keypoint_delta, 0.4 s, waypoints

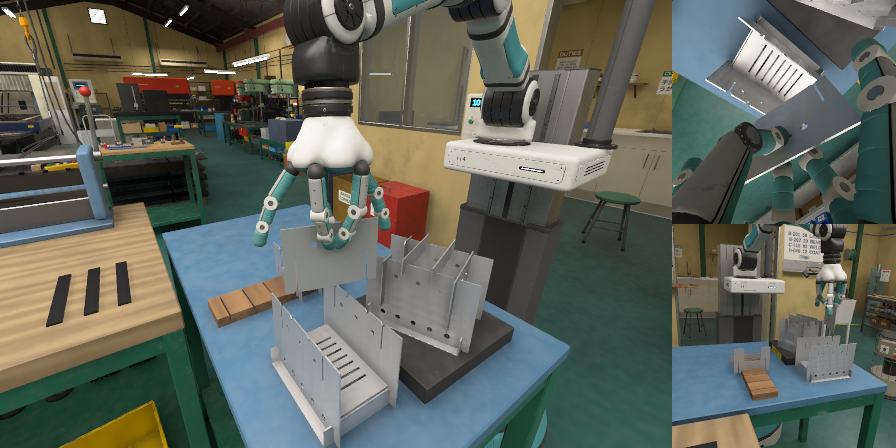R -4 170 374, 3 99 -10, 30 -11 -95, 0, tips 0 -6 146, 90 -29 145, 6 6 147, -6 6 147, -90 -29 145. Base. Camera 427, 0 38 93, 100 0 0

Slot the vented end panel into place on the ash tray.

R526521452498501503512500499t500515490i501499500m488486489r512485488l500500500 B500500500
